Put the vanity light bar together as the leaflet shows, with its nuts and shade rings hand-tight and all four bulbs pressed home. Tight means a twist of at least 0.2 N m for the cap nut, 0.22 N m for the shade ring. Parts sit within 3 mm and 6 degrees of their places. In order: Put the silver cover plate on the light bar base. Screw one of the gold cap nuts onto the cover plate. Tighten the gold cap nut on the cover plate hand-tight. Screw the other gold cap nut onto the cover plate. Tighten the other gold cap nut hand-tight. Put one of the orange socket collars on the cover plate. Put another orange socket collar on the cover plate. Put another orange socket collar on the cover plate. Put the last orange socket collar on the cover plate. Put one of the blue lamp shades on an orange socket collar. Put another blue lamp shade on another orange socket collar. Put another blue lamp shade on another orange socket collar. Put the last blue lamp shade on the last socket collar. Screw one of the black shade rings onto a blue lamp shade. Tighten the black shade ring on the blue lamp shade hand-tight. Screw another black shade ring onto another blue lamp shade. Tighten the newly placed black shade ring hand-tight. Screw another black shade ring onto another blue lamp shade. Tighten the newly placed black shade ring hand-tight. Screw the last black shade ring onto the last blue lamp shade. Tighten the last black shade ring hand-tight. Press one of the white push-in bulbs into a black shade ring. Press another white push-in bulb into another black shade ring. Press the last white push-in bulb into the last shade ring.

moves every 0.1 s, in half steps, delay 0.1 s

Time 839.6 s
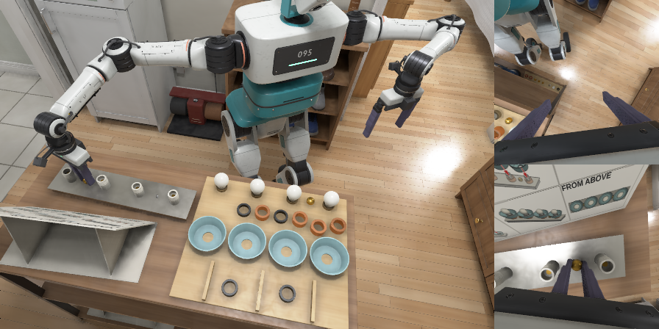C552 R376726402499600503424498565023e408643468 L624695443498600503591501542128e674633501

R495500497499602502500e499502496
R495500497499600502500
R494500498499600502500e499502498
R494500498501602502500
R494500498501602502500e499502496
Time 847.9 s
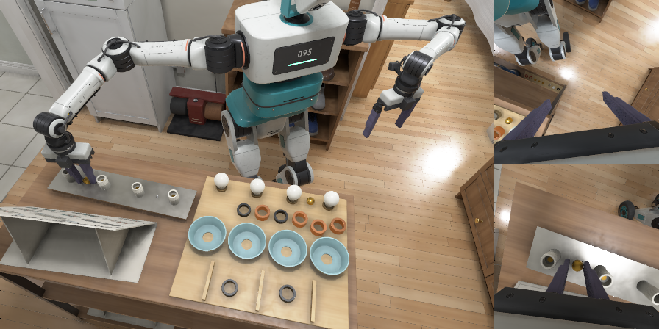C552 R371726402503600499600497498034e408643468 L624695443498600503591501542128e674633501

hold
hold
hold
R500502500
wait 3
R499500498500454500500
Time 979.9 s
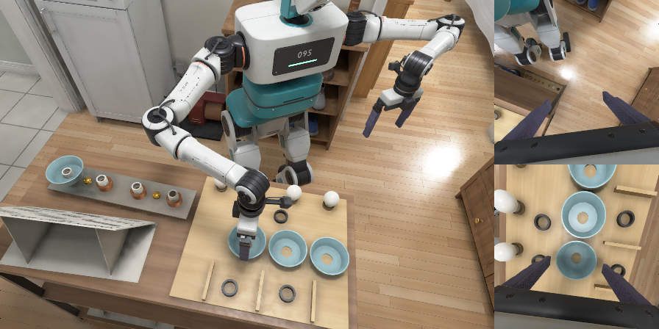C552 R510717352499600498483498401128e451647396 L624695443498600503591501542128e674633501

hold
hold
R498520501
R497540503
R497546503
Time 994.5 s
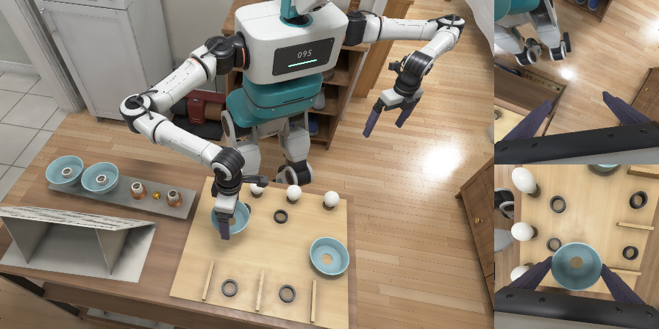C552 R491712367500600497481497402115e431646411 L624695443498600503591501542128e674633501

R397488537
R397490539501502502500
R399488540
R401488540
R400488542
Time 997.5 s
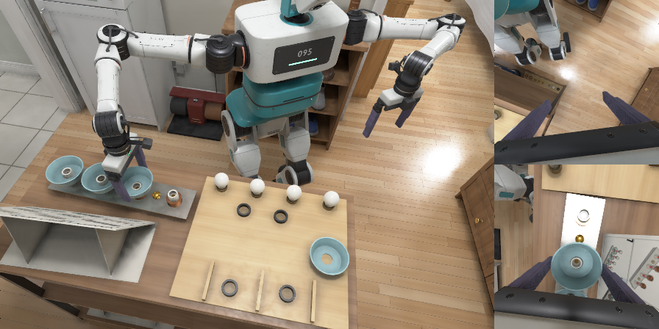C552 R419713395499600498479497402115e408631466 L624695443498600503591501542128e674633501

R500510500
R500510500
R500510500
R498510499
R498512499
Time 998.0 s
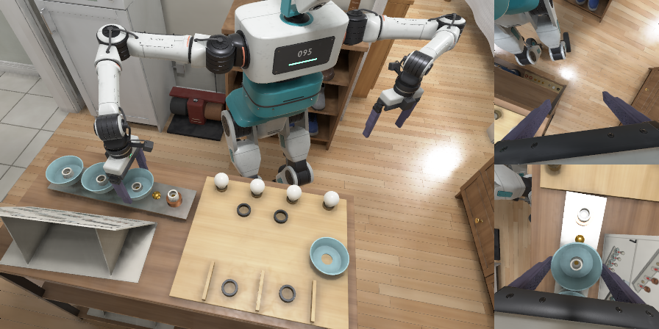C552 R420716395499600497479497402115e408631465 L624695443498600503591501542128e674633501

R498500499
hold
hold
hold
hold
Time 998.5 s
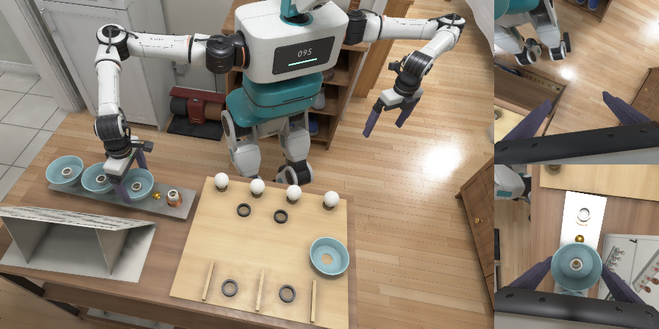C552 R419716394499600497479497402115e408631465 L624695443498600503591501542128e674633501

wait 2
R498500499
R498502499
R499506502
R499508502
R500508500
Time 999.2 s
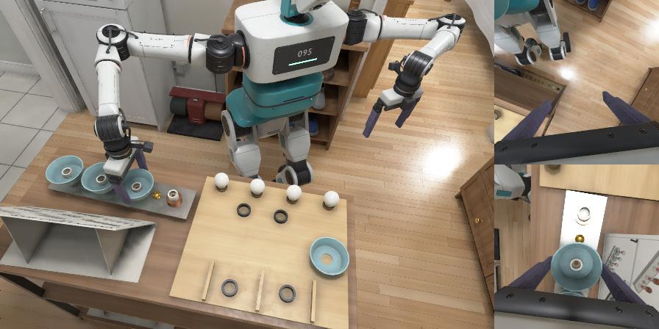C552 R419717395499600497479497402115e408631465 L624695443498600503591501542128e674633501

R501506498
R500504500
hold
hold
hold
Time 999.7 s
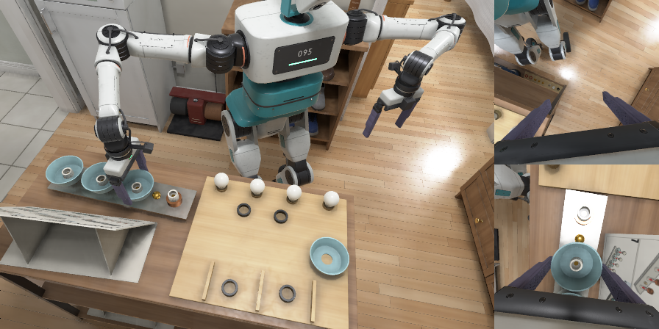C552 R419718395499600497479497402115e408631465 L624695443498600503591501542128e674633501

hold
R502502501500500500514
hold
hold
hold
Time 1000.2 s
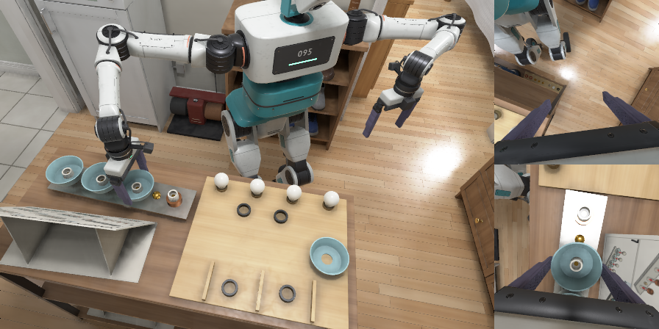C552 R419718395499600497479497402127e408631465 L624695443498600503591501542128e674633501

R500500500
hold
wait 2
R501478498
R507454496
R526438488500502500500
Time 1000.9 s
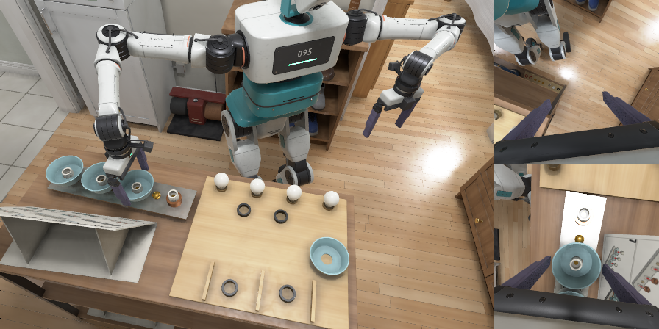C552 R420713394499600497479497402128e408631465 L624695443498600503591501542128e674633501

R545434479500504500500
R563444465502506501500
R578460456502506501500
R584476454500506500500
R586486454500506500500
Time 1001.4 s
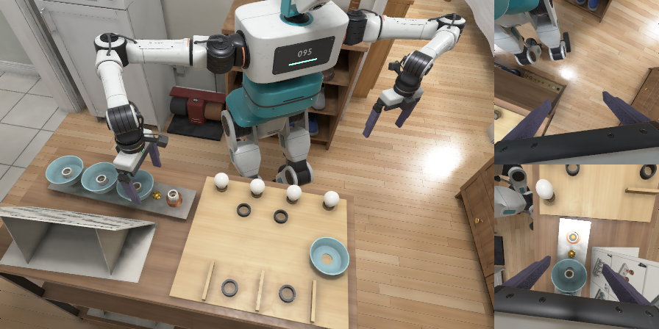C552 R438699384498600498474497404128e409633451 L624695443498600503591501542128e674633501

R586494454500506500500
R586498454500506500500
R588502457498508499500
R588504455498508499500
R586504454500506500500
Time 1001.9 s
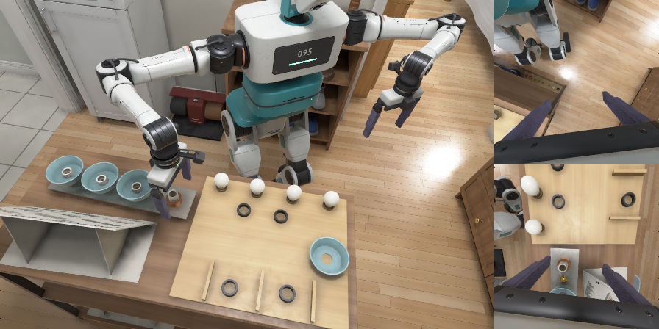C552 R462699372498600498467497406128e417639428 L624695443498600503591501542128e674633501

R589504453501506498500e549514422
R589504453499506498500
R587502452498506499500
R581504459498506499500
R569504466498504499500
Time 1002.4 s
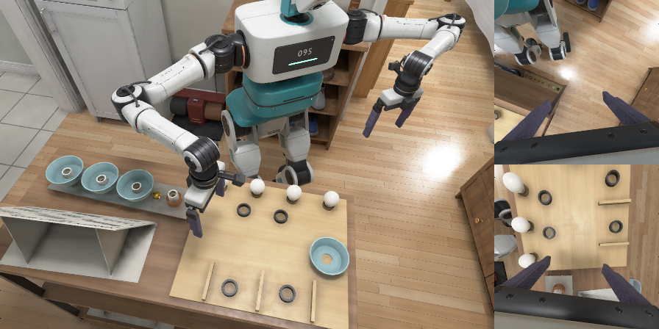C552 R487700359498600498461498408128e433643408 L624695442498600503591501542128e674633501

R548502475498502499500
R529502485498502499500
R512500493
hold
R500500500500500500500
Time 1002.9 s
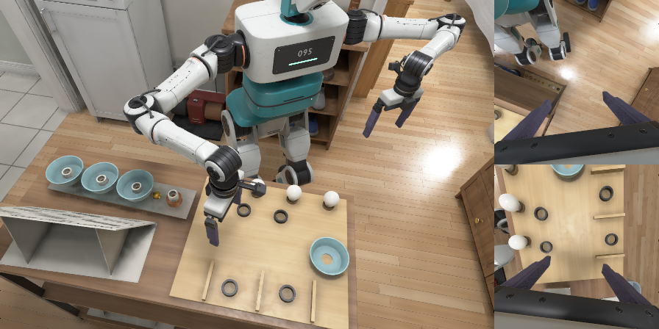C552 R494700355498600498460497409128e439644403 L624695443498600503591501542128e674633501

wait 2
B500500505
B500500518
R502500501 B500500535
L501500502 B500500549
R504500499 B500500558
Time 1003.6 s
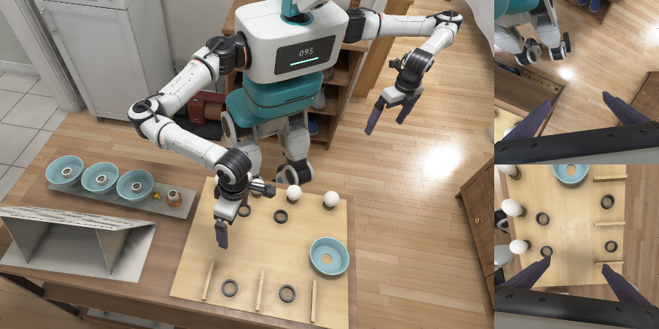C552 R505700353498600498467497406128e449644394 L628695449498600503587501549128e673633515

B500500560
B500500554
L500500500 B500500543
R498500499 B500500527
R496500499
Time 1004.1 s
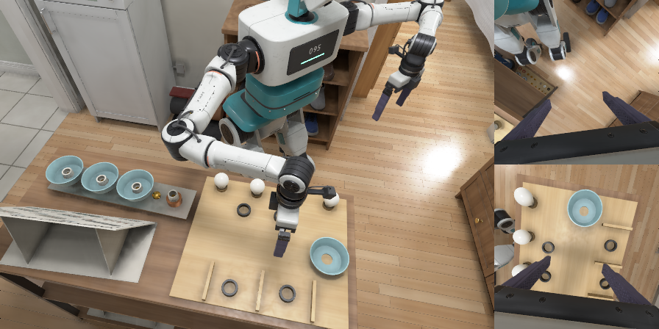C552 R535700349498600497486497401128e470644380 L636695469497600502576501565128e668633540

L499500498
R498500499
hold
hold
R522506495e520512493 Le500508500
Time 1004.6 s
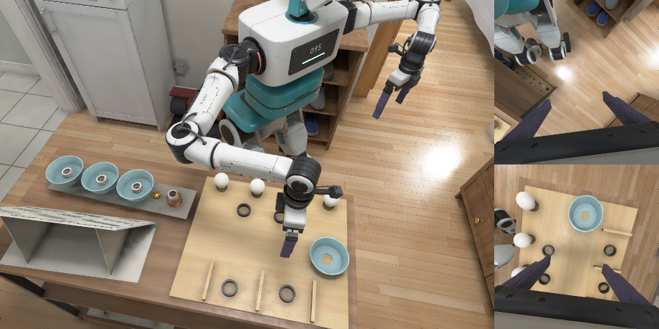C552 R536700349499600497487497401128e470644380 L636695469497600502575501566128e668633539

R546514491500502500500
R569524487
R585530485500502500500
R589534482500504500500
R590532480
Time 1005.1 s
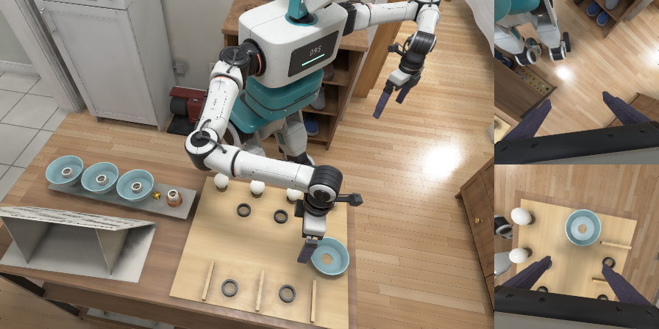C552 R550705347498600498485498401128e484647377 L636694469497600502575501566128e668633539

R583534482498502499500
R570536485
R544532491499502498500
R518524494
R505514497
